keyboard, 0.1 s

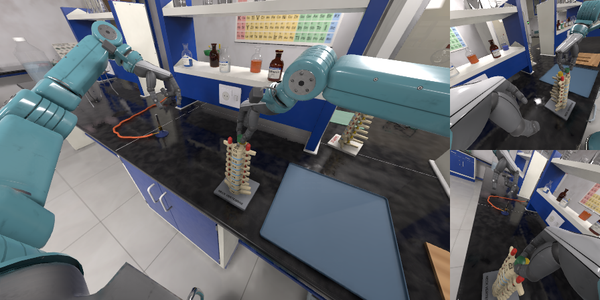R 48 245 359, -26 96 -7, -28 -1 96, 7, tips 15 31 124, 15 62 125, 7 45 63. L -187 200 486, 25 88 -40, -85 0 -52, 29, tips 15 -16 125, 15 -77 126, 7 -43 74. Base. Head 23 40. Camera 527, 0 64 77, 100 0 0

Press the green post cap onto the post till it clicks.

R> a1 f3 x7
